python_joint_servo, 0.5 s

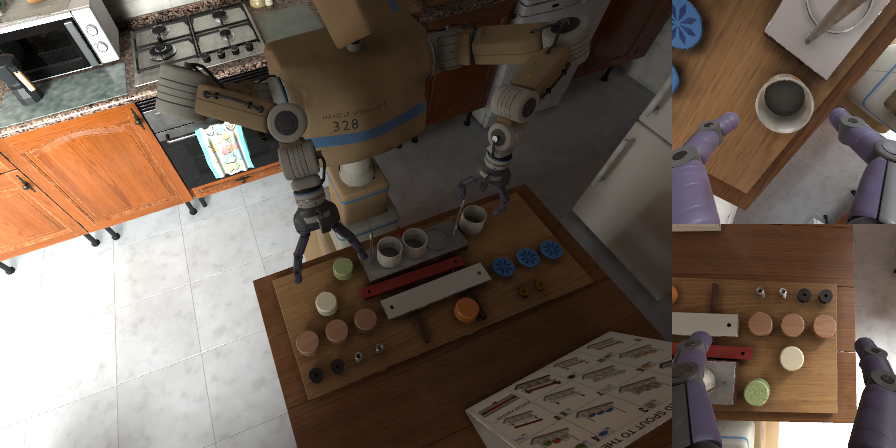R joints 142 30 -125 112 -61 6 -102, 488 -249 259, 54 0 -84, 0 -100 0, 126, tips 0 -74 146, 0 74 147. L joints 117 34 -115 114 -65 12 -152, 387 213 110, 8 -11 -99, -79 -62 0, 81, tips 0 49 146, 0 -49 147. Torso joints 524. Base. Camera 868 -324 963, -55 14 -82, 35 94 -7
right.servo_j([2.482, 0.532, -2.183, 1.951, -1.063, 0.101, -1.782])
right.gripper.move(0.126)
right.move_thumb(0.000, -0.074, 0.146)
right.move_index(0.000, 0.074, 0.147)
left.servo_j([2.045, 0.588, -2.001, 1.984, -1.136, 0.215, -2.658])
left.gripper.move(0.081)
left.move_thumb(0.000, 0.049, 0.146)
left.move_index(0.000, -0.049, 0.147)
torso.move(0.524)
base.move(0.000, 0.000, 0.000)

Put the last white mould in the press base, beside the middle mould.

left.servo_j([2.017, 0.580, -2.008, 1.981, -1.124, 0.187, -2.657])
left.gripper.move(0.082)
